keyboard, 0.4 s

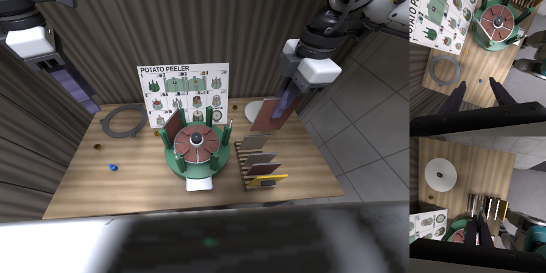R 210 295 286, 0 100 0, 8 0 -100, 7. L -312 253 294, 0 100 0, 56 0 -83, 70. Base. Head -3 56. Camera 598, 0 83 56, 100 0 0

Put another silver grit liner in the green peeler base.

R> a18 r6 w63 x7
